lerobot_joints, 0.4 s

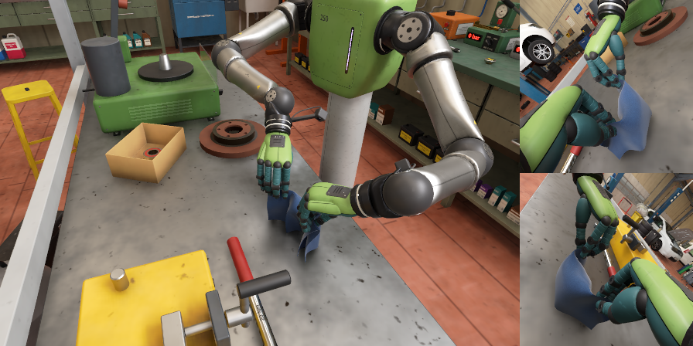R joints 76 -2 -92 82 36 -47 55, 527 263 92, 17 23 -96, 65 71 28, 0, tips 16 37 125, 22 51 126, 4 53 125, -12 47 121, -28 49 110. L joints 28 49 -6 80 99 -87 -66, 531 374 92, 9 -28 -96, -35 89 -29, 0, tips 16 -39 126, 21 -53 126, 4 -51 125, -12 -47 122, -28 -49 109. Camera 915 716 581, -47 -66 -59, -81 59 -1
{"right_j1.pos": 75.8, "right_j2.pos": -2.3, "right_j3.pos": -92.2, "right_j4.pos": 81.9, "right_j5.pos": 35.8, "right_j6.pos": -46.6, "right_j7.pos": 55.4, "right_grip.pos": 0, "right_thumb_x.pos": 15.7, "right_thumb_y.pos": 36.6, "right_thumb_z.pos": 124.8, "right_index_x.pos": 22.0, "right_index_y.pos": 51.0, "right_index_z.pos": 125.9, "right_middle_x.pos": 3.8, "right_middle_y.pos": 53.1, "right_middle_z.pos": 125.3, "right_ring_x.pos": -12.2, "right_ring_y.pos": 46.7, "right_ring_z.pos": 121.2, "right_little_x.pos": -27.9, "right_little_y.pos": 49.4, "right_little_z.pos": 109.6, "left_j1.pos": 27.5, "left_j2.pos": 49.4, "left_j3.pos": -5.8, "left_j4.pos": 80.1, "left_j5.pos": 99.4, "left_j6.pos": -87.2, "left_j7.pos": -65.6, "left_grip.pos": 0, "left_thumb_x.pos": 15.8, "left_thumb_y.pos": -38.9, "left_thumb_z.pos": 125.7, "left_index_x.pos": 21.0, "left_index_y.pos": -53.1, "left_index_z.pos": 126.4, "left_middle_x.pos": 4.0, "left_middle_y.pos": -50.6, "left_middle_z.pos": 125.2, "left_ring_x.pos": -12.3, "left_ring_y.pos": -46.9, "left_ring_z.pos": 121.8, "left_little_x.pos": -27.5, "left_little_y.pos": -48.8, "left_little_z.pos": 109.5}

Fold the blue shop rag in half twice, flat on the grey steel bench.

{"right_j1.pos": 77.5, "right_j2.pos": -1.8, "right_j3.pos": -95.1, "right_j4.pos": 74.9, "right_j5.pos": 53.3, "right_j6.pos": -27.3, "right_j7.pos": 31.4, "right_grip.pos": 0, "right_thumb_x.pos": 16.3, "right_thumb_y.pos": 47.7, "right_thumb_z.pos": 120.8, "right_index_x.pos": 20.1, "right_index_y.pos": 42.5, "right_index_z.pos": 123.2, "right_middle_x.pos": 3.9, "right_middle_y.pos": 51.0, "right_middle_z.pos": 124.4, "right_ring_x.pos": -12.2, "right_ring_y.pos": 46.6, "right_ring_z.pos": 121.1, "right_little_x.pos": -27.8, "right_little_y.pos": 49.3, "right_little_z.pos": 109.6, "left_j1.pos": 33.8, "left_j2.pos": 45.7, "left_j3.pos": -9.4, "left_j4.pos": 71.9, "left_j5.pos": 103.6, "left_j6.pos": -97.2, "left_j7.pos": -76.6, "left_grip.pos": 0, "left_thumb_x.pos": 16.3, "left_thumb_y.pos": -52.4, "left_thumb_z.pos": 121.6, "left_index_x.pos": 20.1, "left_index_y.pos": -43.6, "left_index_z.pos": 123.3, "left_middle_x.pos": 4.2, "left_middle_y.pos": -48.8, "left_middle_z.pos": 124.0, "left_ring_x.pos": -12.3, "left_ring_y.pos": -47.6, "left_ring_z.pos": 121.7, "left_little_x.pos": -27.4, "left_little_y.pos": -48.8, "left_little_z.pos": 109.5}
